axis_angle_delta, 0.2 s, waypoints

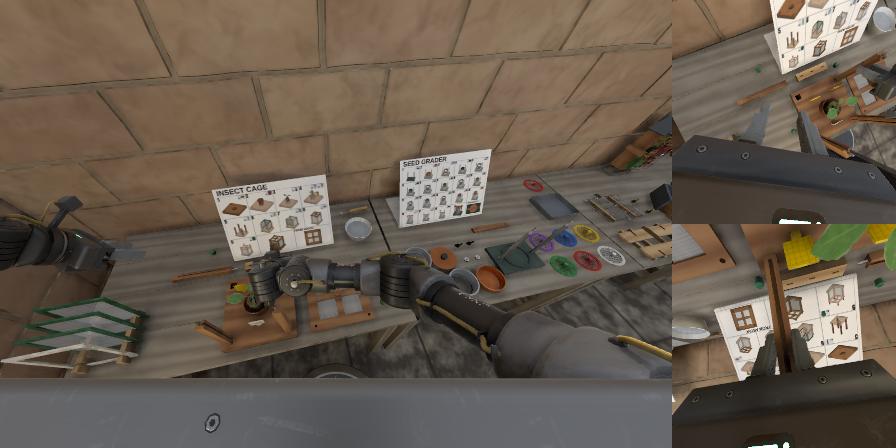R 488 193 183, 69 14 -71, -20 98 0, 21. L 408 496 361, 45 -21 -87, -42 -91 0, 38. Base. Head 0 52. Camera 125 1 830, 62 0 -79, 0 -100 0

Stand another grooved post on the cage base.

right position: -0.2 0.0 -0.9; rotation: 0.73 -0.09 -0.68 0.6; gripper: 0.9
left position: 0.0 0.0 0.0; rotation: 0.32 0.53 0.78 0.2
base: 0.0 0.0 -0.1
